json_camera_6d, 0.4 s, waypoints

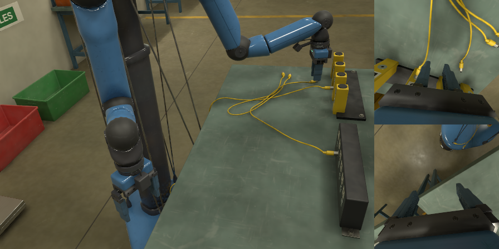R -122 205 874, 10 83 55, 66 -47 58, 94. L 525 -200 1370, 11 82 55, 11 -56 82, 32. Base. Camera 1530, -10 -83 -55
{"right": {"position": [-0.122, 0.205, 0.874], "rotation": [-0.744, -0.306, 0.594, 0.660, -0.474, 0.583], "gripper": 0.094}, "left": {"position": [0.525, -0.200, 1.370], "rotation": [-0.988, 0.032, 0.150, 0.106, -0.564, 0.819], "gripper": 0.032}, "base": [0.000, 0.000, 0.000]}

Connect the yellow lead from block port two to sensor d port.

{"right": {"position": [-0.121, 0.204, 0.874], "rotation": [-0.744, -0.306, 0.594, 0.660, -0.473, 0.584], "gripper": 0.094}, "left": {"position": [0.548, -0.237, 1.451], "rotation": [-0.974, 0.196, -0.113, -0.202, -0.529, 0.825], "gripper": 0.032}, "base": [0.000, 0.000, 0.000]}
